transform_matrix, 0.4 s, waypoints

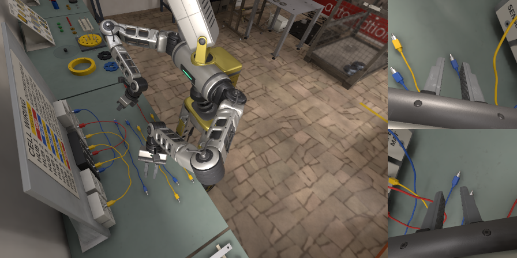R 380 -200 963, 44 -37 -82, -80 -58 -17, 25. L 408 218 956, 39 38 -84, 80 -60 10, 25. Base. Camera 486 563 1743, -37 -47 -80, -84 53 8
right matrix: 0.405 -0.799 0.444 0.380 -0.730 -0.575 -0.370 -0.200 0.551 -0.174 -0.816 0.963; gripper: 0.025
left matrix: 0.460 0.796 0.394 0.408 0.705 -0.597 0.383 0.218 0.540 0.102 -0.836 0.956; gripper: 0.025
base: 0.000 0.000 0.000

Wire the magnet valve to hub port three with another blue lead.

right matrix: 0.263 -0.883 0.388 0.414 -0.805 -0.423 -0.417 -0.221 0.532 -0.202 -0.822 0.884
left matrix: 0.324 0.889 0.325 0.432 0.786 -0.444 0.431 0.205 0.527 0.115 -0.842 0.882
